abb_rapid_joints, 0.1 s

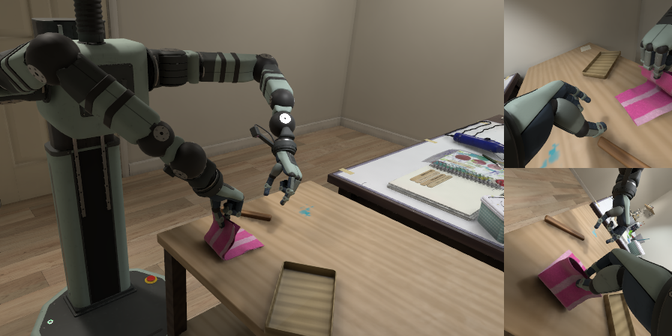R joints 111 -4 34 74 -8 -29 -69, 515 94 74, -1 2 -100, 3 100 2, 0, tips 12 31 105, 14 42 105, 5 38 53, -8 36 47. L joints 90 76 76 111 30 3 -48, 504 257 85, 0 -52 -85, -100 -1 0, 30, tips 12 -10 104, 12 -68 105, 6 -36 62, -8 -34 56. Torso joints 663. Camera 1144 -387 544, -69 61 -39, 64 76 5
T_ROB_R: MoveAbsJ [111.4,-4.1,33.8,74.2,-7.6,-28.8,-69.5], vmax, fine, tool0;
T_ROB_R: g_MoveTo 0.0;
T_ROB_R: Set_thumb [12.1,31.0,105.3];
T_ROB_R: Set_index [14.1,42.1,105.2];
T_ROB_R: Set_middle [5.2,37.6,53.2];
T_ROB_R: Set_ring [-8.2,36.1,47.2];
T_ROB_L: MoveAbsJ [90.2,75.9,76.3,110.6,30.0,3.1,-48.0], vmax, fine, tool0;
T_ROB_L: g_MoveTo 29.8;
T_ROB_L: Set_thumb [12.1,-9.9,104.3];
T_ROB_L: Set_index [12.4,-68.2,105.3];
T_ROB_L: Set_middle [5.6,-36.4,62.4];
T_ROB_L: Set_ring [-8.3,-33.9,55.6];
Set_torso [662.9];

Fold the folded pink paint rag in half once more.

T_ROB_R: MoveAbsJ [109.6,-12.5,33.3,65.4,-2.1,-32.9,-65.3], vmax, fine, tool0;
T_ROB_R: Set_thumb [15.5,53.9,95.3];
T_ROB_R: Set_index [18.3,22.1,95.6];
T_ROB_R: Set_middle [5.2,37.6,53.1];
T_ROB_R: Set_ring [-8.2,36.2,47.2];
T_ROB_L: MoveAbsJ [90.8,76.8,76.2,109.8,30.5,1.5,-48.9], vmax, fine, tool0;
T_ROB_L: g_MoveTo 26.8;
T_ROB_L: Set_thumb [12.7,-13.4,104.3];
T_ROB_L: Set_index [12.8,-64.5,105.3];
T_ROB_L: Set_middle [4.6,-36.4,62.4];
T_ROB_L: Set_ring [-8.3,-32.9,55.4];
